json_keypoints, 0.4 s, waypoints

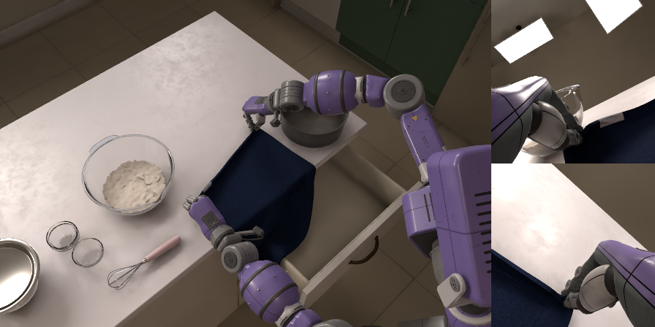R 530 -605 927, 3 -2 -100, 86 -50 4, 0, tips 14 41 125, 23 48 125, 8 52 126, -10 43 56. L 674 -315 945, 45 -60 -66, -51 44 -74, 0, tips 13 -40 125, 20 -50 126, 3 -49 126, -12 -47 122. Camera 510 310 2047, 3 -57 -82, -100 -5 0
{"right": {"points": [526.0, -602.7, 1047.1, 520.9, -600.0, 926.9, 538.2, -610.1, 927.6], "thumb": [14.1, 40.6, 124.8], "index": [22.8, 47.8, 124.9], "middle": [7.8, 52.2, 126.4], "ring": [-10.0, 42.7, 56.1]}, "left": {"points": [620.2, -242.4, 1024.2, 668.5, -310.5, 937.5, 678.7, -319.2, 952.3], "thumb": [13.3, -40.2, 124.7], "index": [20.5, -50.3, 125.6], "middle": [2.9, -49.4, 126.1], "ring": [-12.5, -47.3, 121.9]}}

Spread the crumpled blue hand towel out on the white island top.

{"right": {"points": [526.0, -602.8, 1047.1, 479.9, -576.3, 925.1, 579.1, -634.2, 929.2], "thumb": [15.3, -10.0, 123.4], "index": [21.9, 104.1, 124.5], "middle": [4.6, 103.6, 125.8], "ring": [-12.0, 101.2, 122.6]}, "left": {"points": [620.3, -242.3, 1024.3, 668.6, -310.2, 937.4, 678.9, -319.1, 952.4], "thumb": [18.1, -67.8, 112.3], "index": [19.3, -32.7, 117.7], "middle": [4.9, -40.7, 121.4], "ring": [-12.4, -48.0, 121.9]}}
